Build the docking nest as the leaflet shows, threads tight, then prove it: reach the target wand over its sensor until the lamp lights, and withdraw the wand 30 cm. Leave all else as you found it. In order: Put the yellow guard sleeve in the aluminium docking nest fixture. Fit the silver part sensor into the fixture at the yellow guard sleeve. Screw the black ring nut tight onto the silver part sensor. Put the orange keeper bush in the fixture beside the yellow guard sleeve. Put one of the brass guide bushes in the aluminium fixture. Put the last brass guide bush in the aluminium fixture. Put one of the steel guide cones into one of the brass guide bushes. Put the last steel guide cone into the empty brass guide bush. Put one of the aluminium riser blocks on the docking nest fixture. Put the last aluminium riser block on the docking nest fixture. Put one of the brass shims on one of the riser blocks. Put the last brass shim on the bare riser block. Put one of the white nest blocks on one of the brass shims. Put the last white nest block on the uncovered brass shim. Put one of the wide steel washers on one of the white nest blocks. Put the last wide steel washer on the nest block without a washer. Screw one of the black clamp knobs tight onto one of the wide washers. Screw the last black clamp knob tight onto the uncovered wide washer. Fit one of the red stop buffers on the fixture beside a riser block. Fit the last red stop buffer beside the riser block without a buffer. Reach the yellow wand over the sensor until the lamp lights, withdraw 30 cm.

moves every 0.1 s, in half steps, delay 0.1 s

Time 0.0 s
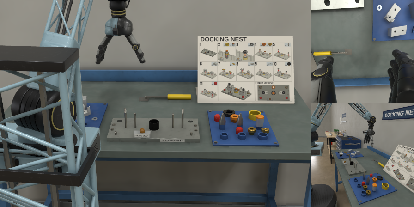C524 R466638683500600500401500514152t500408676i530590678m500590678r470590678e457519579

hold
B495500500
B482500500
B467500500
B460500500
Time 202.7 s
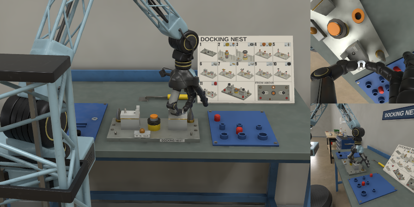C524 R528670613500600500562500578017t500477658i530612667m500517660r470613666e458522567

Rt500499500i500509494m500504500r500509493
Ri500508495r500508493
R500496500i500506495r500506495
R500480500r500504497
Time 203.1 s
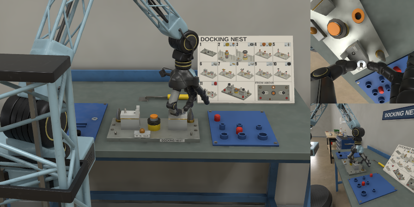C524 R528670613500600500562500578023t500475658i530622660m500522660r470621660e458522567

R497458500i500502498m500501500
R489430503500498500500i500503497
R472420507500494500500i500503497
R444428517500488500500i500505496
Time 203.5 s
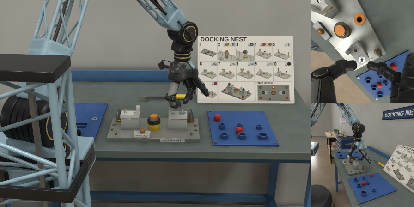C524 R527660613500600500562500579024t500475658i530620661m500522660r470625657e455518563

R416450525500484500500t500499500i500503497
R400476531499480501500
R393498530499478501500i500505496
R394516532499478501500i500505496
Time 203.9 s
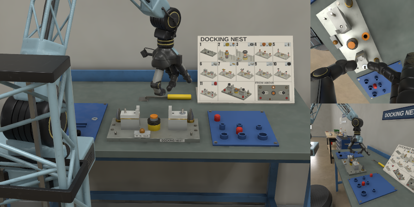C524 R510651618500600500552500585024t500475658i530619662m500523660r470624657e446512555

R393524530500478500500
R396530530501478501500i500503497
R396534530500478503500
R398540530499478501500i500501499
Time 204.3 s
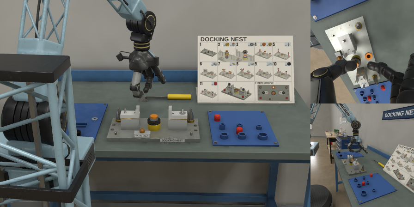C524 R487657625500600500536500593025t500475658i530624658m500523660r470624657e438511555

R398542530500478500500
R400544529501480501500
R401544527501480501500
R402548528501480501500
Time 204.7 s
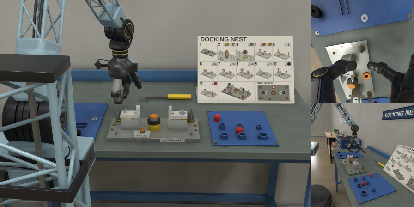C524 R466666631500600500522500597025t500475658i530625657m500523660r470624657e433513560

R401550527501480501500
R404548527501480501500
R414546525500482500500e465522539
R433536521500486500500e471518533
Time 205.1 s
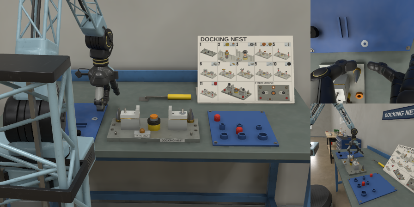C524 R449675636500600500510500600025t500475658i530625657m500523660r470624657e428516565

R454526513501490501500e483514522
R479512505
hold
hold
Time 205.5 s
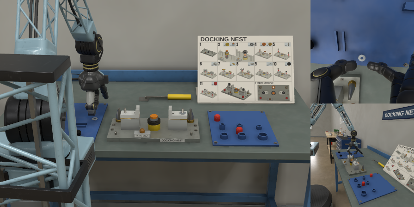C524 R441680638500600500504500600025t500475658i530625657m500523660r470624657e424518570

hold
hold
R500512500
R500526500
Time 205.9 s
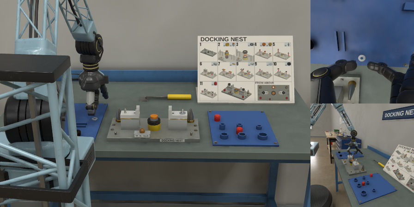C524 R441680638500600501504499600025t500475658i530625657m500523660r470624657e424518570

R500532500
R500528500
R501522499
R500520500
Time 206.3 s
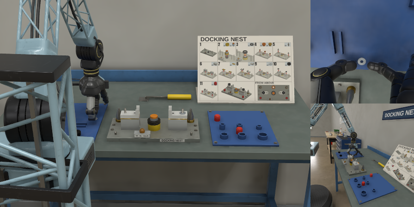C524 R441686638500600500504500600025t500475658i530625657m500523660r470624657e425521574

hold
hold
hold
Rt500504500m500497500
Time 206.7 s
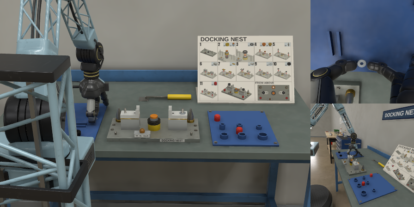C524 R441687638500600501504499600025t500475658i530625657m500523660r470624657e425522576

Rt500505500m500495500
hold
Rt500504500m500495500
Rt500503500m500495500
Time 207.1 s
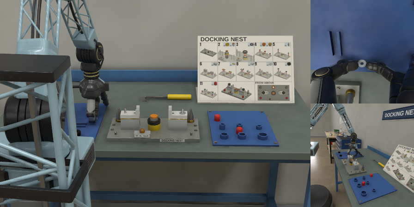C524 R441687638500600501504499600016t500479658i530625657m500519660r470624657e425522576

Rt500500499i500499501m500497499
Rt500502498i500495504m500493496r500497503
Rt500505496i500493506m500489493r500493506
Rt500507496i500493506m500488493r500491507
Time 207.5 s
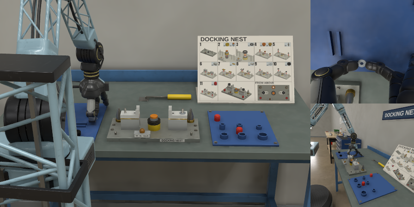C524 R441687638500600501504499600016t500478658i530621660m500517660r470622660e425522576

Rt500508496i500492506m500487494r500492506
Ri500492506r500492506
Rt500509496i500492506r500492506
Ri500492505r500492505
